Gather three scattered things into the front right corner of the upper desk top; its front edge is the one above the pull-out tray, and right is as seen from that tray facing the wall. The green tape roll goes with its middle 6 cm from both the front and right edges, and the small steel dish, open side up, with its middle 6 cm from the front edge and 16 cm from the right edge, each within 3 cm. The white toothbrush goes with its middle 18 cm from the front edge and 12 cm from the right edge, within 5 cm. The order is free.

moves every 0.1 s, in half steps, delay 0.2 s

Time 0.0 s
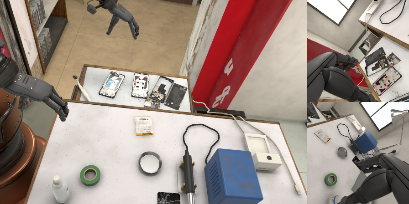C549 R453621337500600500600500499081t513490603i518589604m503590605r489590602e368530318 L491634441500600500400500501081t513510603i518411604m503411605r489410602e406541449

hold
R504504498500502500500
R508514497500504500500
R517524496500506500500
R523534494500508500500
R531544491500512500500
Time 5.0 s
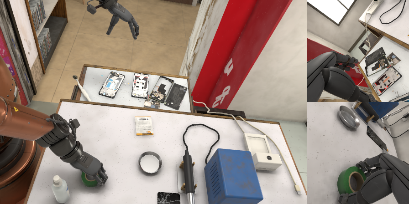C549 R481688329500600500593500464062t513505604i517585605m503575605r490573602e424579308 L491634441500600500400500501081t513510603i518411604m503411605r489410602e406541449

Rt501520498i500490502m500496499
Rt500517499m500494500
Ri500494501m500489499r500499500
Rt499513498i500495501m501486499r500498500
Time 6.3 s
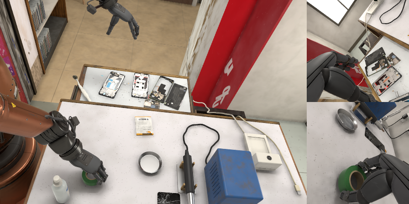C549 R481683330500600500593500464054t513510605i518577607m503577605r489574602e422573310 L491634441500600500400500501081t513510603i518411604m503411605r489410602e406541449

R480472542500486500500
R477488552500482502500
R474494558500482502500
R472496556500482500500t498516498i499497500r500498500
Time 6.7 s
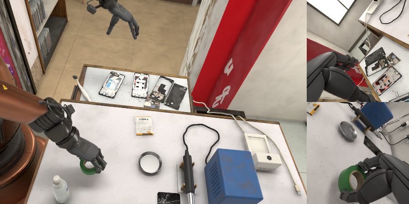C549 R477676337500600500596500473054t513510605i518577607m503577605r489574602e421567312 L491634441500600500400500501081t513510603i518411604m503411605r489410602e405541449

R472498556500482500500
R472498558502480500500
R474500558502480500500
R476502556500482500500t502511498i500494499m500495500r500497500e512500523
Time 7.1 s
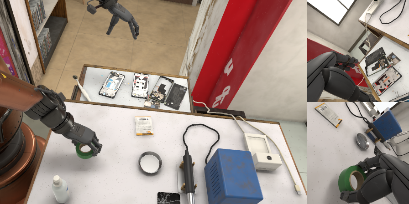C549 R471675350500600500599500487045t512516604i517575607m503572605r489573602e422567315 L491634441500600500400500501081t513510603i518411604m503411605r489410602e405541449

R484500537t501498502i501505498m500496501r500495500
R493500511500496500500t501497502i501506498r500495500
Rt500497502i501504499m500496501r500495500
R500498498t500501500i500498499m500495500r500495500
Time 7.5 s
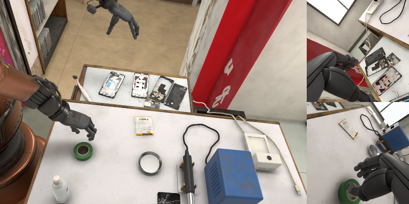C549 R467676359500600500600500497029t513526604i517574606m504562605r489569602e423567318 L491634442500600500400500501081t513510603i518411604m503411605r489410602e406541449

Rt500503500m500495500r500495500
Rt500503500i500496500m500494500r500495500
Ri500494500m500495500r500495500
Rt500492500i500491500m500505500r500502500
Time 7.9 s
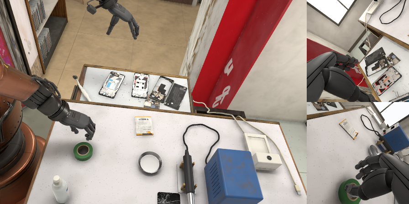C549 R467676359500600500600500498028t513525604i518574605m504557605r489564602e423567318 L491634441500600500400500501081t513510603i518411604m503411605r489410602e406541449

R500500498t500475500i500504500m500520500r500514500
R500502496t500466499i500515500m500529500r500526500
R501504494t500473499m500523500r500520500
R501504494m500516499r500513499
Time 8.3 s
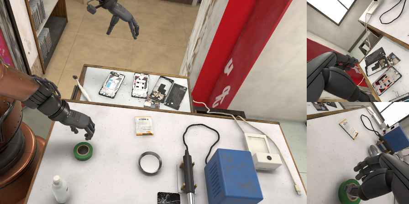C549 R467676359500600500600500497042t513514605i518571606m504566606r489569603e423567317 L491634441500600500400500501081t513510603i518411604m503411605r489410602e406541449

R501504490i500505499r500505499
R501506488
R503508488i500502500
R503508488500498500500
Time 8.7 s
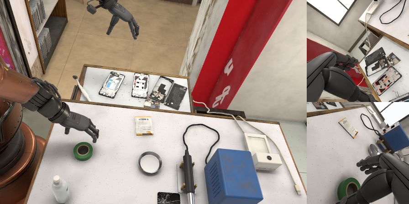C549 R468677357500600500600500497081t513492604i518585605m504586605r489586602e423568316 L491634441500600500400500501081t513510603i518411604m503411605r489410602e406541449

R503508488
R503506488
R503506488
R503508488
